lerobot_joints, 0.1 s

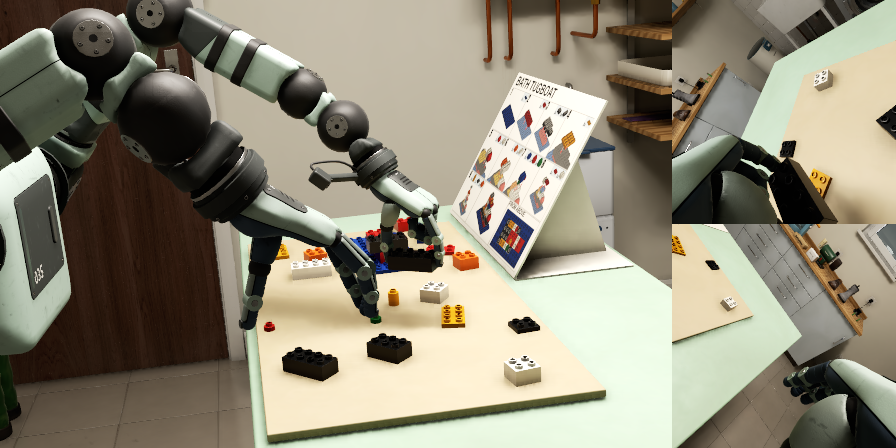R joints 158 69 53 103 77 -15 -68, 463 -372 213, 0 0 -100, 98 21 0, 81, tips 13 -10 103, 18 89 104, 3 89 105, -11 90 102. L joints 141 -2 10 92 -8 -14 -16, 595 78 105, 0 0 -100, -88 47 0, 40, tips 12 -4 105, 12 -75 106, 5 -38 53, -8 -36 47. Torso joints 603. Base. Camera 496 -1109 490, 0 96 -27, 100 -2 -8
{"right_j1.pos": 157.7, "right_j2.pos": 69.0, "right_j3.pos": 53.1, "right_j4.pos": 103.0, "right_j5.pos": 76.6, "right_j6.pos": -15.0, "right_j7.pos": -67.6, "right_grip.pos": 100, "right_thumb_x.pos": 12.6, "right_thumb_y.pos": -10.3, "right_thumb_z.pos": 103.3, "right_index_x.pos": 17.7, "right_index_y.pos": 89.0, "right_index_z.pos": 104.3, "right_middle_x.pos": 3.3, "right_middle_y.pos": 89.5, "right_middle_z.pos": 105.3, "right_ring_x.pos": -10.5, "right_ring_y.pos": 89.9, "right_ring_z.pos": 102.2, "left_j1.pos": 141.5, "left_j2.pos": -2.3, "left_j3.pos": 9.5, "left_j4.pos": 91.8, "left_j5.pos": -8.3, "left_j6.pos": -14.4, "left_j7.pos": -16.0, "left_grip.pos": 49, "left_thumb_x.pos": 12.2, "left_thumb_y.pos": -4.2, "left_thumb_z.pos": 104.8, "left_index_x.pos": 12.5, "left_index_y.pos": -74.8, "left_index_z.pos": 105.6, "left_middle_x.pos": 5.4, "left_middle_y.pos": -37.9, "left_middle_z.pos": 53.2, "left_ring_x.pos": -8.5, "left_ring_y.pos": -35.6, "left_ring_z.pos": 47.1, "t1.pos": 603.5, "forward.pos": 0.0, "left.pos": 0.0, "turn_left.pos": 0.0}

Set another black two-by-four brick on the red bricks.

{"right_j1.pos": 157.7, "right_j2.pos": 69.0, "right_j3.pos": 53.1, "right_j4.pos": 103.0, "right_j5.pos": 76.6, "right_j6.pos": -15.0, "right_j7.pos": -67.7, "right_grip.pos": 100, "right_thumb_x.pos": 12.5, "right_thumb_y.pos": -10.2, "right_thumb_z.pos": 103.3, "right_index_x.pos": 17.8, "right_index_y.pos": 89.0, "right_index_z.pos": 104.3, "right_middle_x.pos": 3.3, "right_middle_y.pos": 89.5, "right_middle_z.pos": 105.3, "right_ring_x.pos": -10.6, "right_ring_y.pos": 89.9, "right_ring_z.pos": 102.2, "left_j1.pos": 143.9, "left_j2.pos": 1.5, "left_j3.pos": 5.6, "left_j4.pos": 95.7, "left_j5.pos": -7.3, "left_j6.pos": -13.6, "left_j7.pos": -16.1, "left_grip.pos": 30, "left_thumb_x.pos": 12.9, "left_thumb_y.pos": -23.9, "left_thumb_z.pos": 103.7, "left_index_x.pos": 13.7, "left_index_y.pos": -56.0, "left_index_z.pos": 104.6, "left_middle_x.pos": 5.5, "left_middle_y.pos": -37.9, "left_middle_z.pos": 53.1, "left_ring_x.pos": -8.5, "left_ring_y.pos": -35.6, "left_ring_z.pos": 47.1, "t1.pos": 603.5, "forward.pos": 0.0, "left.pos": 0.1, "turn_left.pos": 0.0}
